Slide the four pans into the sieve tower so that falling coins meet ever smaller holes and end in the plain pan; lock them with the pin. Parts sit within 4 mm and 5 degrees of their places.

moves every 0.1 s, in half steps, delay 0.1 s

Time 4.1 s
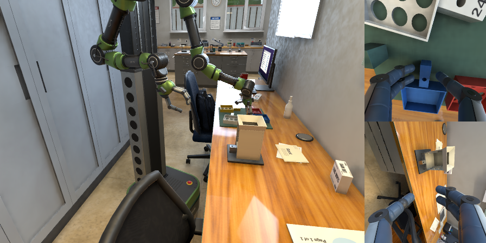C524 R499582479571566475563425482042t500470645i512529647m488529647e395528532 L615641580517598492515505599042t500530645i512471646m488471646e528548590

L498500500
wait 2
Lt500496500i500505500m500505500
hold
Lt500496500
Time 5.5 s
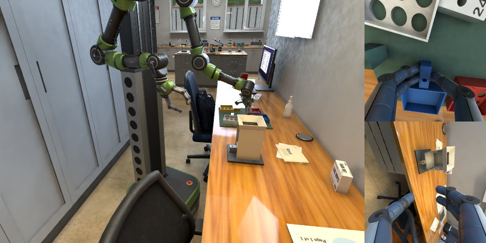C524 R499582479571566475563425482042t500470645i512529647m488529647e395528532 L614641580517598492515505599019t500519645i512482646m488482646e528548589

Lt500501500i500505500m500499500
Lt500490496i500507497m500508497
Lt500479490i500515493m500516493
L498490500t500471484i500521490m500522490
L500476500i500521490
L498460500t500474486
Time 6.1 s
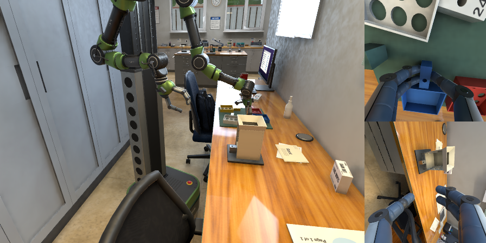C524 R499582479571566475563425482042t500470645i512529647m488529647e395528532 L614641580517598492515505599014t500516644i512485646m488484646e528548589

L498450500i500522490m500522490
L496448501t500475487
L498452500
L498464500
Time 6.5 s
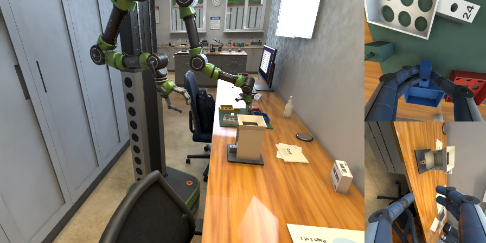C524 R499582479571566475563425482042t500470645i512529647m488529647e395528532 L614635580517598493515505599013t500515644i512485646m488484646e525548590

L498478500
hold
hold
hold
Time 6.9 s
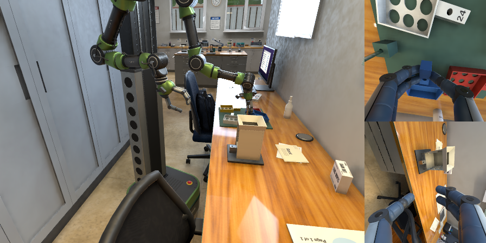C524 R499582479571566475563425482042t500470645i512529647m488529647e395528532 L614630580517598492515505599013t500515644i512485646m488484646e523549591

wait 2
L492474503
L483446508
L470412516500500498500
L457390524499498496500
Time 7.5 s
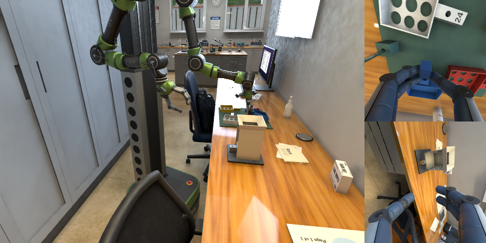C524 R499582479571566475563425482042t500470645i512529647m488529647e395528532 L614627580517598492515505599013t500515644i512485646m488484646e522549591

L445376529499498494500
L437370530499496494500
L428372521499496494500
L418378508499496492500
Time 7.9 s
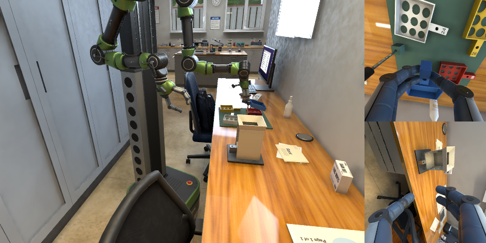C524 R499582479571566475563425482042t500470645i512529647m488529647e395528532 L606609584519598492514505599013t500515644i512485646m488484646e510550595

L404394488499496492500
L391410468497496492500
L382434445497496492500
L380454429497496492500
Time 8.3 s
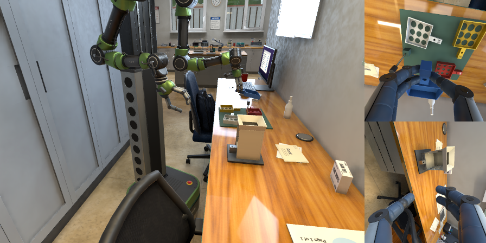C524 R499582479571566475563425482042t500470645i512529647m488529647e395528532 L592591584524597492512505599013t500515644i512485646m488484646e497550599

L380474417497498490500
L384492410496500488500
L391514403492504485500
L400534400488506481500
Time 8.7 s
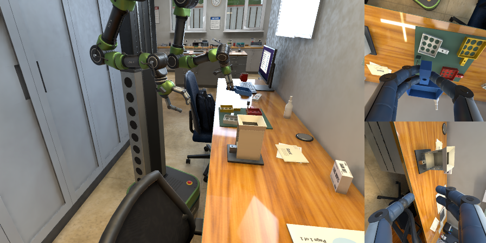C524 R499582479571566475563425482042t500470645i512529647m488529647e395528532 L574585571529595491511506599013t500515644i512485646m488484646e488547610

L414558398486506484500
L430578398487504490500
L449596400491498495500
L467608403496494499500
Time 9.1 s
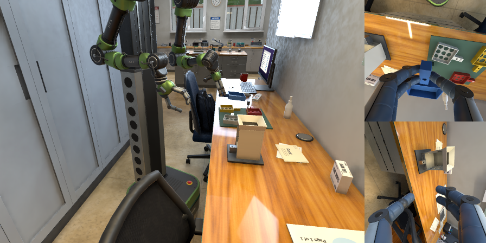C524 R499582479571566475563425482042t500470645i512529647m488529647e395528532 L560592556538591485514510598013t500515644i512485646m488484646e492546620

L482614410502490502500t500476488i500523489
L494614418508488503500
L501604431510488503500
L505590443
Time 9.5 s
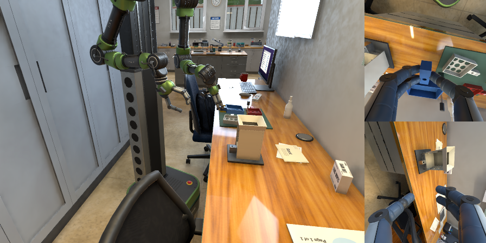C524 R499582479571566475563425482042t500470645i512529647m488529647e395528532 L556610541539591487510510599013t500515644i512485646m488484646e501549610

L505572459504496501500
L504554471
L504534483
hold
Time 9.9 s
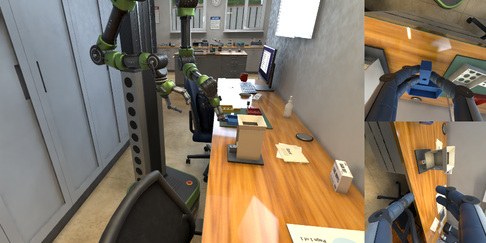C524 R499582479571566475563425482042t500470645i512529647m488529647e395528532 L557623533539592492506506600013t500515644i512485646m488484646e506550599

hold
hold
hold
B499499499
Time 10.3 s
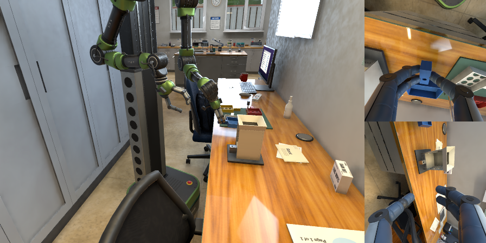C524 R499582479571566475563425482042t500470645i512529647m488529647e395528532 L557625532539592492506506600013t500515644i512485646m488484646e506550597

B493493490
B483482474
B472472457
B466466448
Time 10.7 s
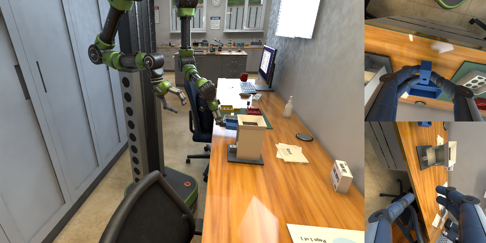C524 R491582476569566471563425479042t500470645i512529647m488529647e390528533 L551626526537592490511507599013t500515644i512485646m488484646e503550594

B465466448
B471472457
B482483473
hold
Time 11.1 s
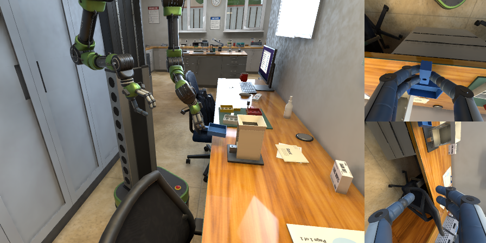C524 R456582468566565462558424470042t500470645i512529647m488529647e368528540 L524624510537592485524506597013t500515644i512485646m488484646e489550584

Lt500476489m500523489
hold
hold
hold
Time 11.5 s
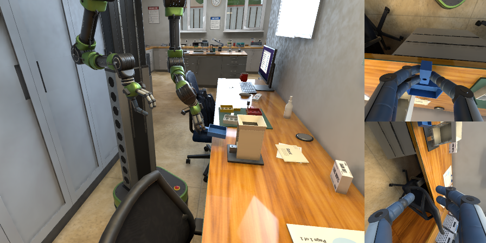C524 R459582469564566462559425470042t500470645i512529647m488529647e365528539 L526626510536592485525506597014t500515644i512485646m488484646e487550583

hold
hold
hold
hold
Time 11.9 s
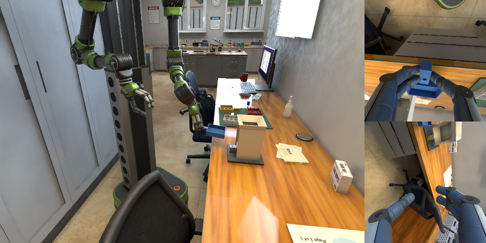C524 R456582469565566462558425470042t500470645i512529647m488529647e366528541 L524625510536592485525506597014t500515644i512485646m488484646e487550583

hold
hold
hold
hold
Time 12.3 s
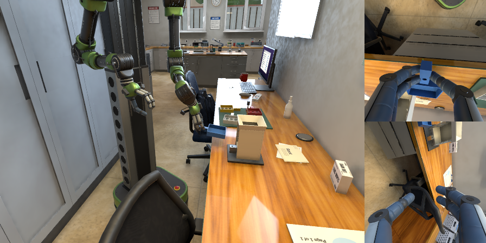C524 R458582469565566462559425470042t500470645i512529647m488529647e366528541 L525625510536592485525506597014t500515644i512485646m488484646e487550583

L501494483494494496500
L505494465489490493500
L518498441480488496500
L528506425475492502500
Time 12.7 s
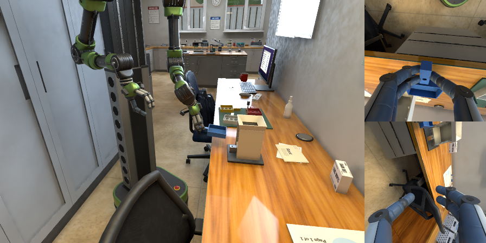C524 R457582469565566462559425470042t500470645i512529647m488529647e366528541 L525625507539591483522509597014t500515644i512485646m488484646e488550582

L523514410484496501500
L506520399497500497500
L492520399509500491500
L487518410515500487500
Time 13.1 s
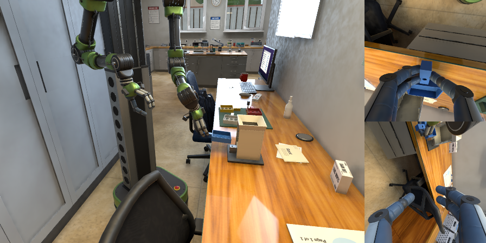C524 R457582469565566462559425470042t500470645i512529647m488529647e366528541 L528627492539589477520516597014t500515644i512485646m488484646e489550572

L499512433513500487500
L511510458509500491500
L515506480
L513504494
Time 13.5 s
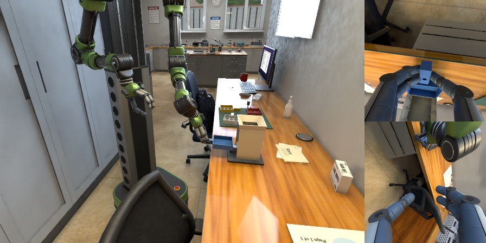C524 R457582468565566462559425470042t500470645i512529647m488529647e366528540 L528630482545588484520508598014t500515644i512485646m488484646e491546554

hold
hold
hold
L500498500
hold
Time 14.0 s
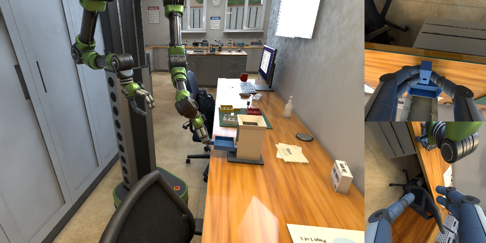C524 R457582469565566462559425470042t500470645i512529647m488529647e366528541 L530630481545588484520507598014t500515644i512485646m488484646e491545551

hold
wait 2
L499498504
hold
hold
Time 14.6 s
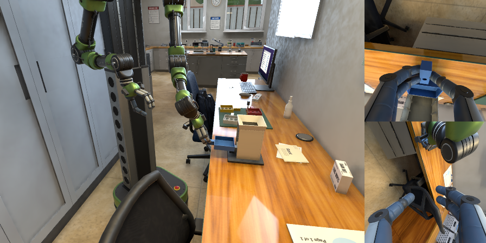C524 R457582469565566462559425470042t500470645i512529647m488529647e366528541 L530630481545588484520507598014t500515644i512485646m488484646e491545551

hold
L501498502
L503494501
L507492502
L511492501
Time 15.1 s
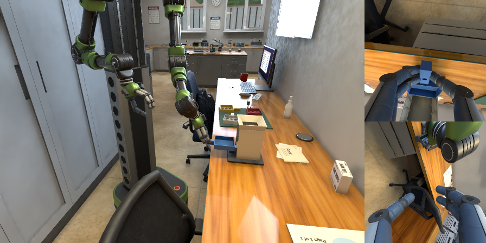C524 R457582469565566462559425470042t500470645i512529647m488529647e366528541 L530630481545588484520507598014t500515644i512485646m488484646e491545551

L513494500
L514496497
L514498497
L514498497
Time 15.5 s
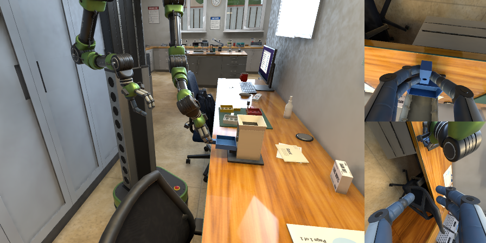C524 R457582469565566462559425470042t500470645i512529647m488529647e366528541 L532629481545588484520507598014t500515644i512485646m488484646e492545551

L515498499
L513498500
hold
L499498503
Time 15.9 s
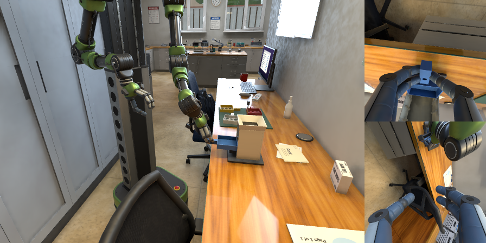C524 R457582469565566462559425470042t500470645i512529647m488529647e366528541 L533629480545588484521507598013t500515644i512485646m488484646e493545550

hold
hold
hold
hold
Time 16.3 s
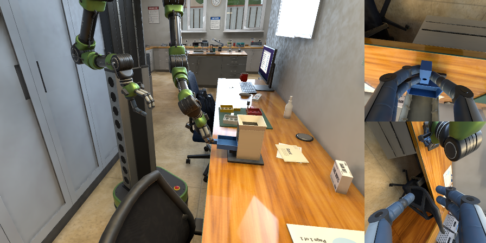C524 R457582469565566462559425470042t500470645i512529647m488529647e366528541 L533629480545588484520507598014t500515644i512485646m488484646e492545550

hold
L495500504
L491500505
L485500505
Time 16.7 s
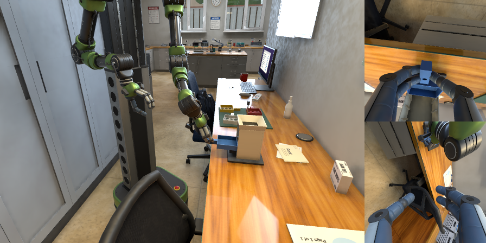C524 R457582469565566462559425470042t500470645i512529647m488529647e366528541 L533629481545588484520507598014t500515644i512485646m488484646e492545551

L485498505
L487498504
hold
hold
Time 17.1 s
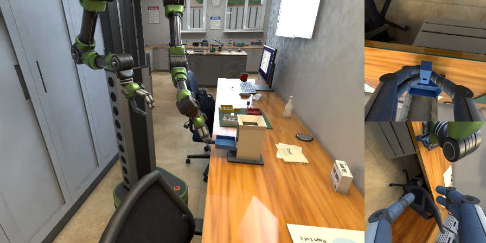C524 R457582469565566462559425470042t500470645i512529647m488529647e366528541 L531629481545588484520507598014t500515644i512485646m488484646e492545551

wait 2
L502500499t500477489i500523488
L504500501
L508500499
L510500499
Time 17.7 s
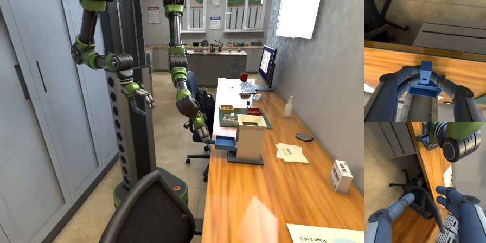C524 R457582469565566462559425470042t500470645i512529647m488529647e366528541 L531629481545588484520507598013t500516644i512485645m488485646e492545551

L512498498
L515498499
L515498499
L515498499
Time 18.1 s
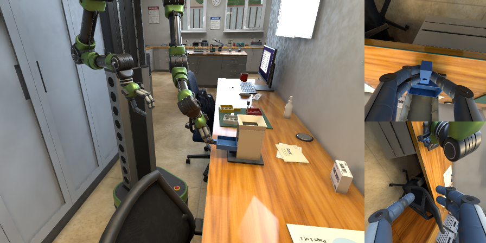C524 R457582469565566462559425470042t500470645i512529647m488529647e366528541 L533629480545588484520507598013t500516644i512485645m488485646e492545550

L513498500
hold
hold
hold
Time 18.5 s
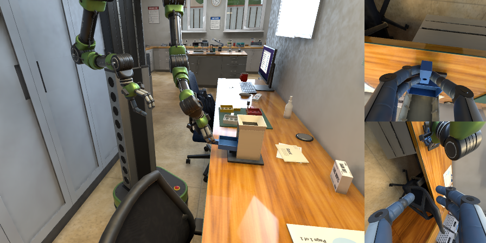C524 R457582469565566462559425470042t500470645i512529647m488529647e366528541 L535629480545588484520507598013t500516644i512485645m488485646e493544550

hold
L516500497
L535502492
L559502489
L573502486
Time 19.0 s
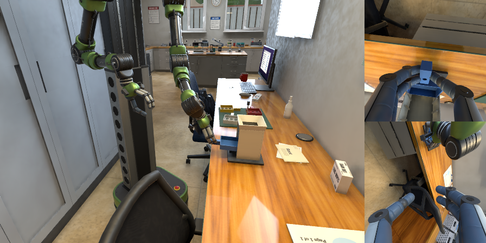C524 R457582469565566462559425470042t500470645i512529647m488529647e366528541 L538630480545588484520507598013t500516644i512485645m488485646e494544549

L581502484
L581502484
L571502487
L560502491
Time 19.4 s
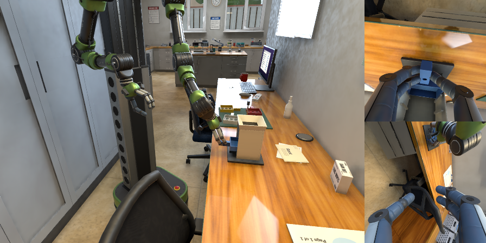C524 R457582469565566462559425470042t500470645i512529647m488529647e366528541 L551630477545588484520507598013t500516644i512485645m488485646e499541543

L542500492
L528500495
hold
L506498500
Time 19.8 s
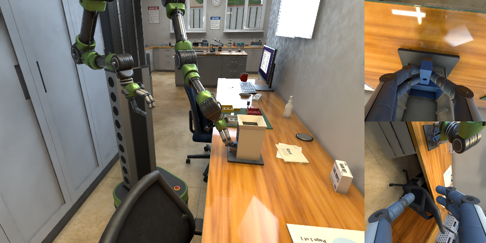C524 R457582469565566462559425470042t500470645i512529647m488529647e366528541 L558631475545588484520507598013t500516644i512485645m488485646e503538538

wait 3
Lt500488495i500512495m500512495
Lt500501500i500501500m500501500
L501496502t500501500i500499500m500499500
L499492503t500502500i500497500m500497500
L491472509500496500500t500503500i500496500m500496500
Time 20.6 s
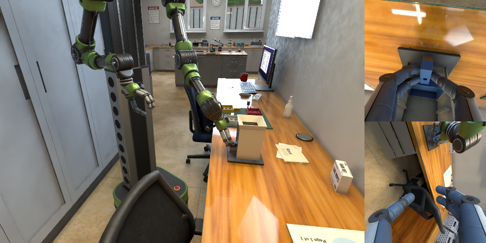C524 R457582469565566462559425470042t500470645i512529647m488529647e366528541 L558631475545588484520507598017t500518644i512484646m488484646e504537537

L479446520500490500500t500508500i500491500m500491500
L467414540499470503500t500511501i500490501m500490501
L459392560492452503500i500491501
L459388573473446501500m500495501
